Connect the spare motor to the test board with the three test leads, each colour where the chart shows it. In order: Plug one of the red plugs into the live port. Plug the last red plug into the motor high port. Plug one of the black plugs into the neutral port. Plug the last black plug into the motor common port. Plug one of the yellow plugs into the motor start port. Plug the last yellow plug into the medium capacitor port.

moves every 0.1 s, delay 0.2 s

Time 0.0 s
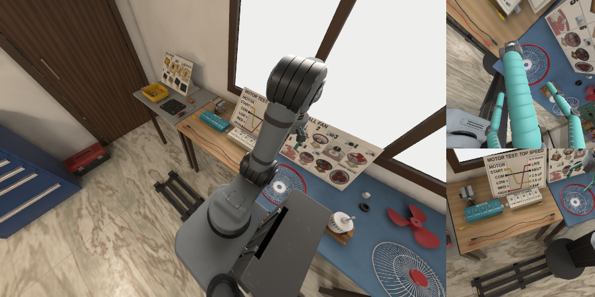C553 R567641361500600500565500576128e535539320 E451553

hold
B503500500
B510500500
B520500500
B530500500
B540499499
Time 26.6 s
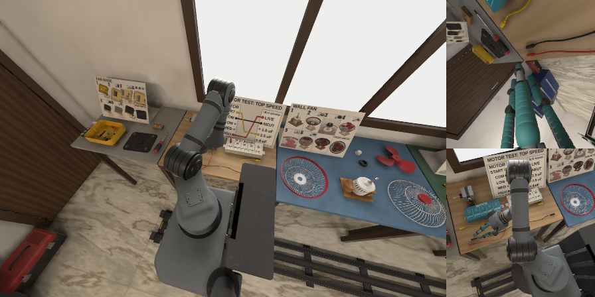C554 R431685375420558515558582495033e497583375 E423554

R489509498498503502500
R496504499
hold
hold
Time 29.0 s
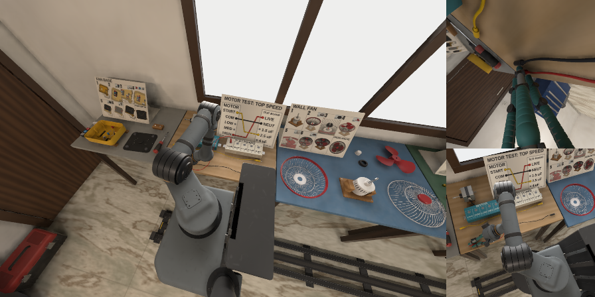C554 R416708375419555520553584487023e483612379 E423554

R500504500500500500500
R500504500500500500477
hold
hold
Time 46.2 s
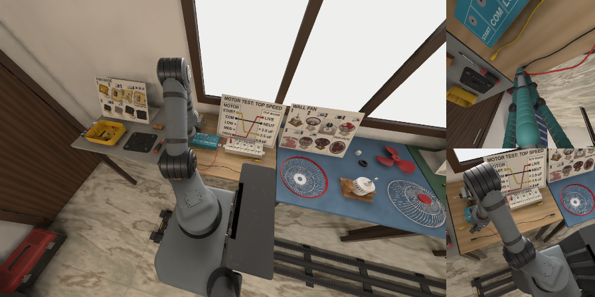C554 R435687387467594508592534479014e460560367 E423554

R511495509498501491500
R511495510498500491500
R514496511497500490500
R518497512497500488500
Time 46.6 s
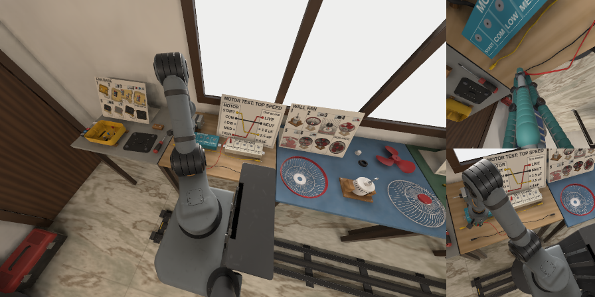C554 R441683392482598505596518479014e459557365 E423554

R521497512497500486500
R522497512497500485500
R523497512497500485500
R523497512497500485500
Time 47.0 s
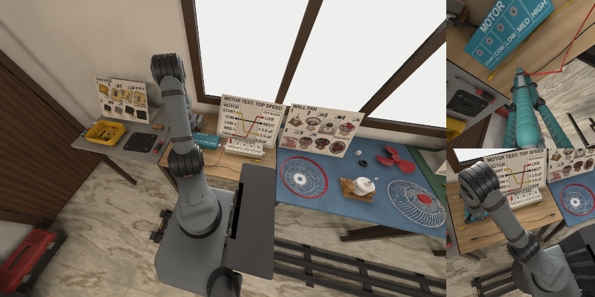C554 R449681398499600500598501479014e456559366 E423554

R522498511497500485500
R521499511497500485500
R521499511497500485500
R522500512497500486500
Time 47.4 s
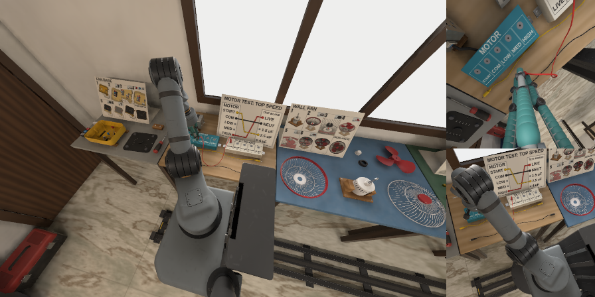C554 R457680403518598496596482479014e453562369 E423554

R523501513497499489500
R525503514497499491500
R526505514498500491500
R525506513498500491500
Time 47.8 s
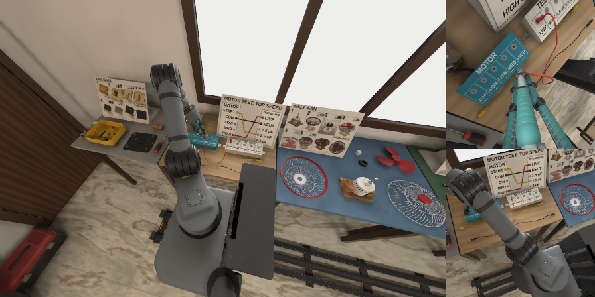C554 R469680409538592492590461481014e451571375 E423554

R521508512498499492500
R516511511498499493500
R511514508498500494500
R506517504499500496500
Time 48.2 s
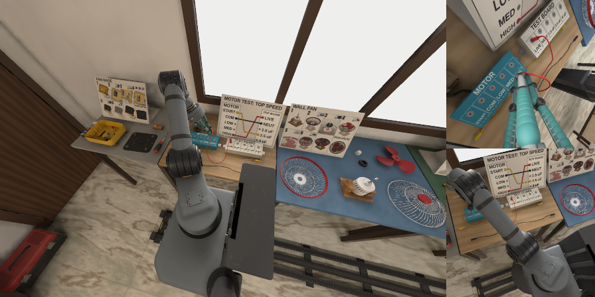C554 R478683415549587489585450483014e452581381 E423554

R502517501
R501514500
R500507500
hold
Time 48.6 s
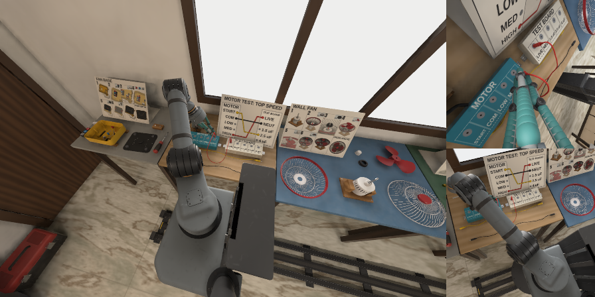C554 R481690417553584487582445484014e452588384 E423554

R500500500
hold
hold
hold
hold
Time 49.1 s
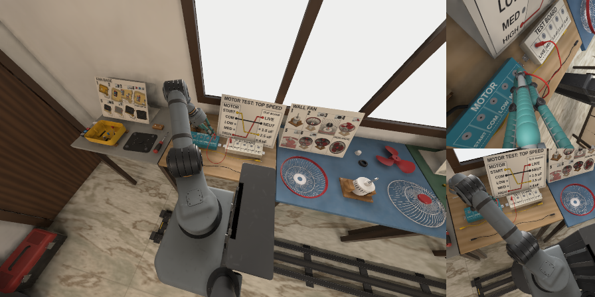C554 R481691417553584488582446484014e452589384 E423554

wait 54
R499500500
R497501500
R497502500
R499502500
R500501500
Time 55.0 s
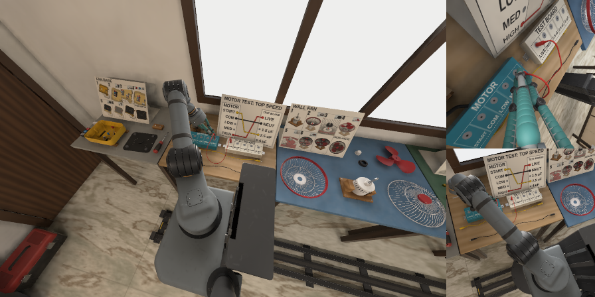C554 R480692417553584488582446484014e451589384 E423554

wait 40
R500501500
R500502501
R500503501
R499503501
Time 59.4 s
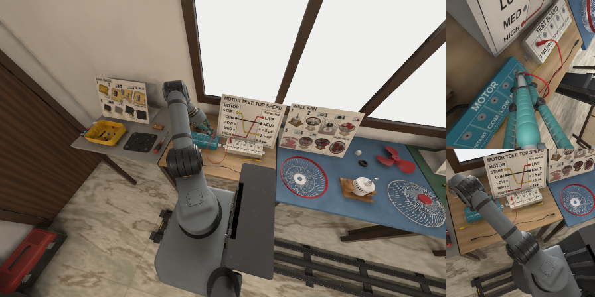C554 R480692417553584487582446484014e451590384 E423554

R500503501
R500504501
hold
hold
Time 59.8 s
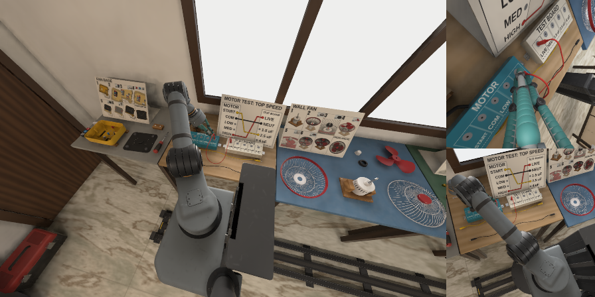C554 R480693417553584487582446484014e451591385 E423554

hold
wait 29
R500503501
R499505501
R499506501
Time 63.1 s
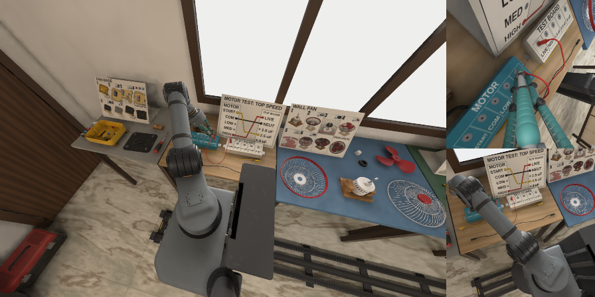C554 R480693417553584487582446484014e451591385 E423554

R499505501
R499506501
R499507501
R499507501
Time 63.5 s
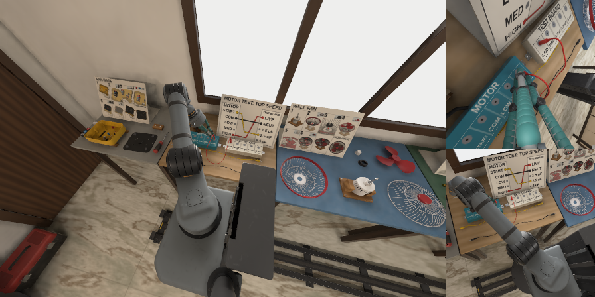C554 R480695417553584487582445484014e450592385 E423554

R499506501
R499506501
R499506501
hold
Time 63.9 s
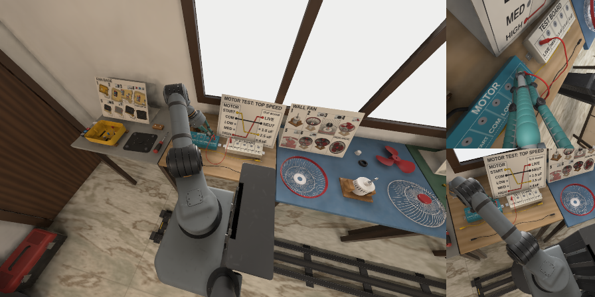C554 R480696417554584487582445484015e450594386 E423554

hold
hold
hold
hold
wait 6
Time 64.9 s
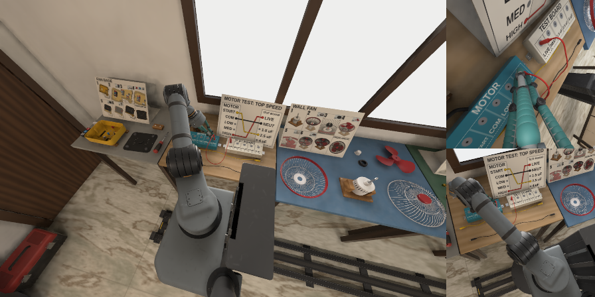C554 R479696418554583487582445484015e450594386 E423554

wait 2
R499505501
R499503501
R499502501
R500501501
R500500500
R500499500
hold
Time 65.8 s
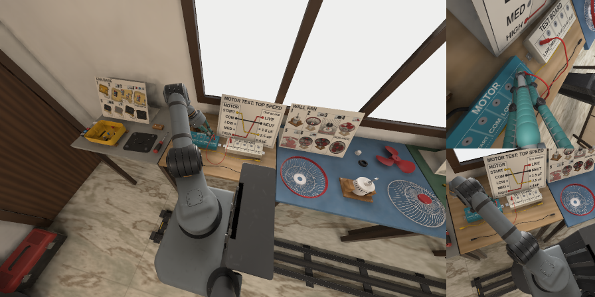C554 R480696417553584487582446484015e450593385 E423554

hold
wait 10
R499499500500500500514
R499499500500500500507
hold
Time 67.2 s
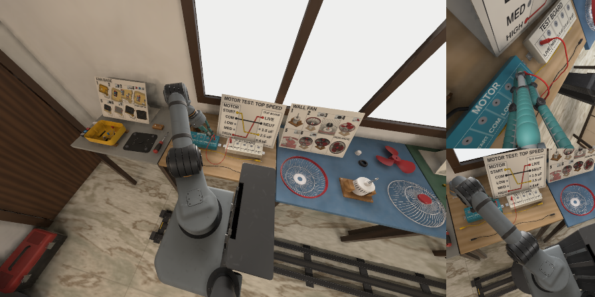C554 R480696417553584487583446484015e451593385 E423554

hold
R500500500500500500504
R500498500
R498495501500500500509
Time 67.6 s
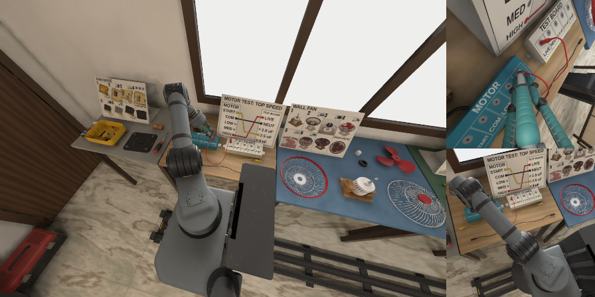C554 R479695417553584487583446484024e451592385 E423554

R495489502
R492484502
R490479501
R487476501
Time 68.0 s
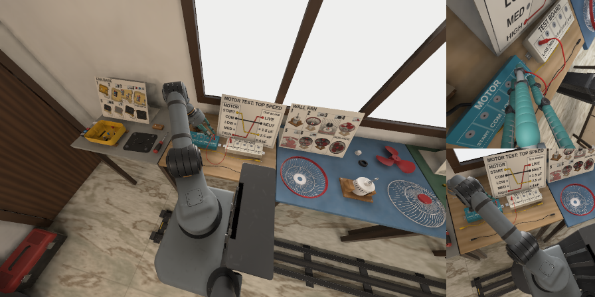C554 R478692418552584488583446484032e450591384 E423554

R490483501
R496493501
hold
hold
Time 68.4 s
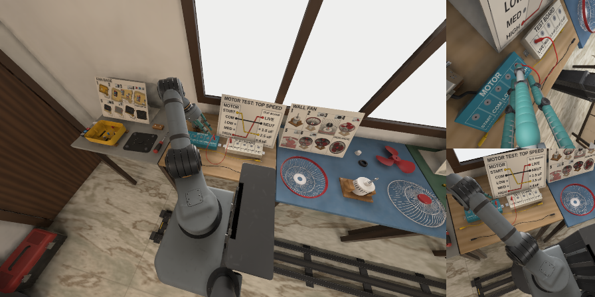C554 R474684418552584488583446484032e448586382 E423554

R499490498499499499500
R498479495497497499500
R499470491495495499500
R502467486493494498500
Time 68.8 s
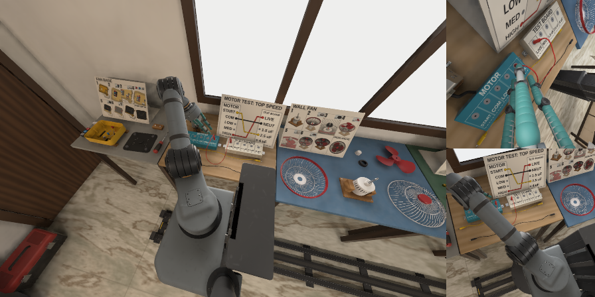C554 R473679417553584487583445486032e447583381 E423554

R506474482493494497500
R510483479492494497500
R516490475491493497500
R522493471491493498500
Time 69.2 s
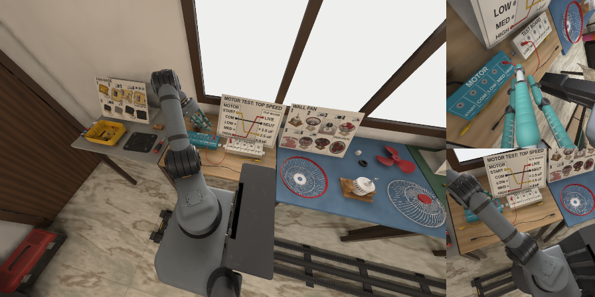C554 R476668410557581485582442500032e448574376 E423554

R528494468491493498500
R532494467492493497500
R532496468492493497500
R531498469491494498500
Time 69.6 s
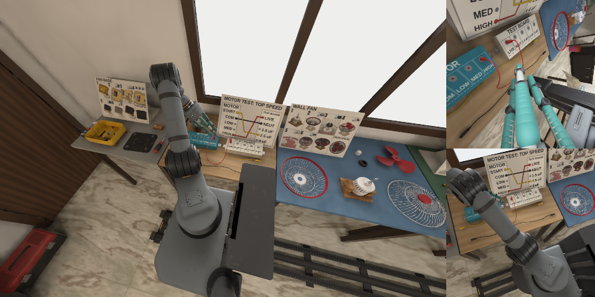C554 R485666399561577482579441515032e450568373 E423554

R531501470491494498500
R531503471492494498500
R530505472493494498500
R529506473493494497500
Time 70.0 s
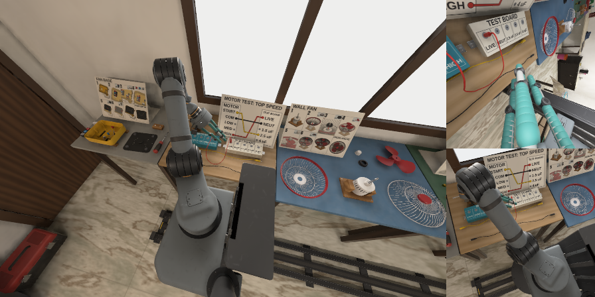C554 R501666384566572479574441532032e458562369 E423554

R529506475493494497500
R530507477492494498500
R532509477492493498500
R533511478493493498500
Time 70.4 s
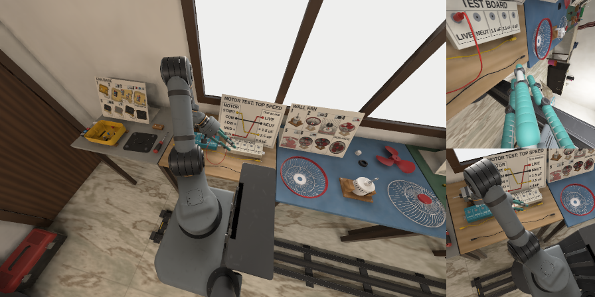C554 R512668374570568479569442543033e462562370 E423554

R531512480493494498500
R530513481493494498500
R530514482493493498500
R531514482493493498500
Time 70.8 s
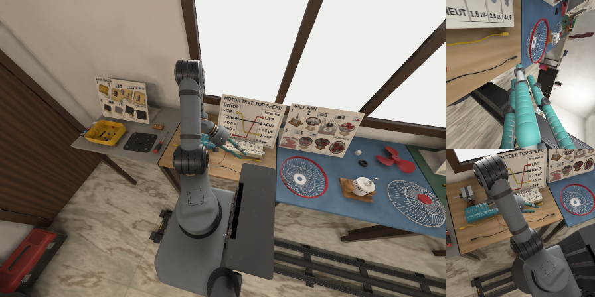C554 R526673365574564479563446556032e471566375 E423554

R531517482493494498500
R531520483494494498500
R531523485494494498500e528539517
R531525488493493498500
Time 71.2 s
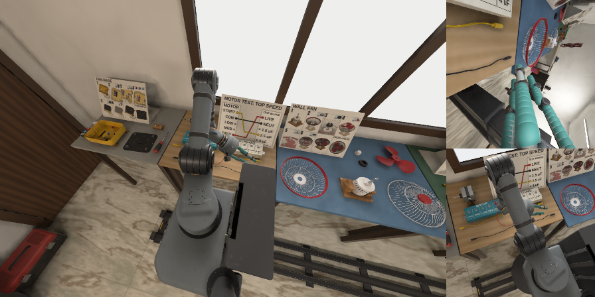C554 R542681356578559479554451568032e486580384 E423554

R529527490493493498500
R525528492495494498500
R521530494497497499500
R519532496499499500500
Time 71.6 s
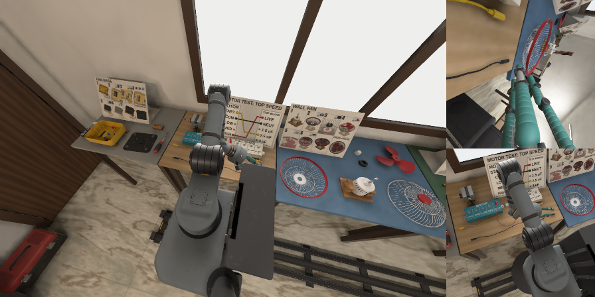C554 R554693351582554481546457578032e498599389 E423554

R514527498
R509520499
R503510500
R501503500
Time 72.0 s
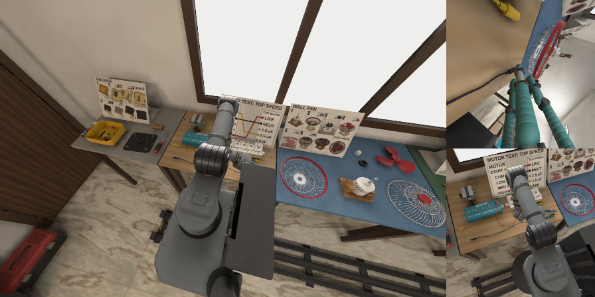C554 R561705350582554481546458578032e505612388 E423554

hold
hold
R499501500500500500490
R498503499
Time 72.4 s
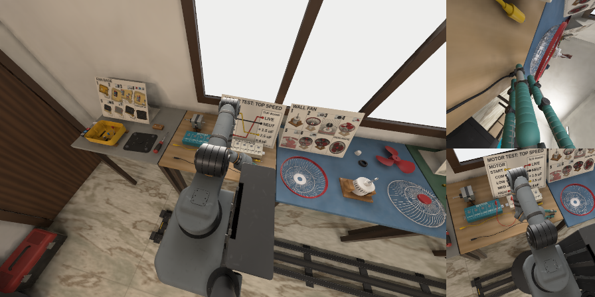C554 R561706350582554482545458578032e506612388 E423554

R498504499
R499504499
R500504499500499501500
R500503499
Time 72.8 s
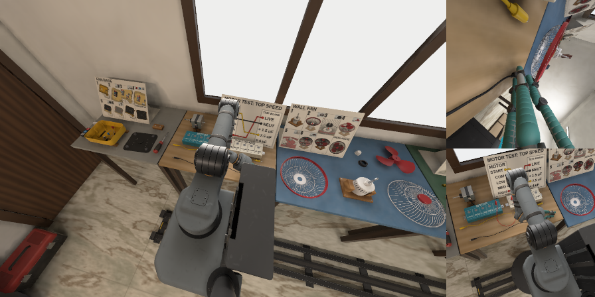C554 R561707350582554482545458578023e506614388 E423554

R500502499
R499502500
hold
hold
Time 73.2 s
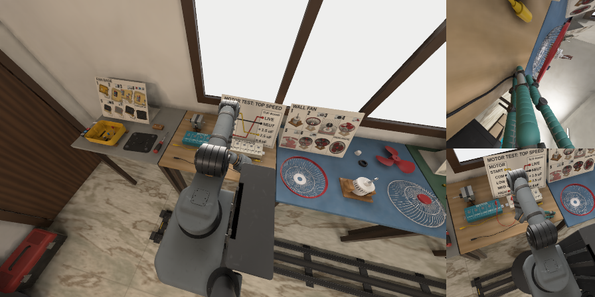C554 R560708349582555482545458579022e506615388 E423554

hold
R500502500500500500490
R500502500500500500490
R500502501500500501490
R500501501500500501481
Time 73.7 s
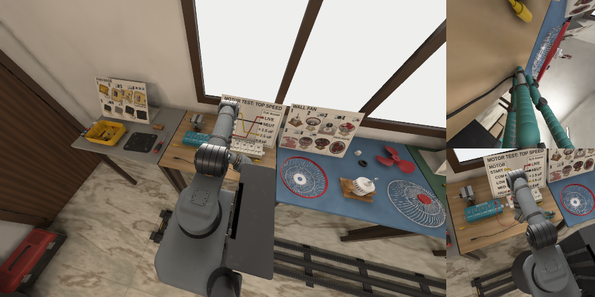C554 R560708349582554482545458579018e506616388 E423554

R500500500
hold
hold
hold
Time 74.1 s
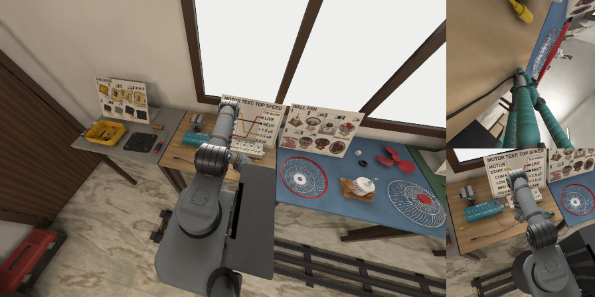C554 R560709349582555482545458579015e506615388 E423554

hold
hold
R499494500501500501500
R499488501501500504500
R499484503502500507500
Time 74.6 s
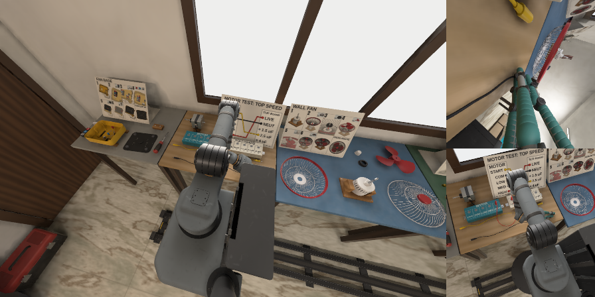C554 R560708349582555482545458579015e506614388 E423554

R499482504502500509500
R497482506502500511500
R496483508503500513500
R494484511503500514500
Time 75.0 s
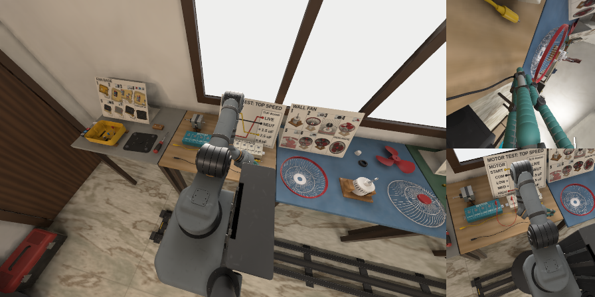C554 R559701351575564484550462578016e510602387 E423554

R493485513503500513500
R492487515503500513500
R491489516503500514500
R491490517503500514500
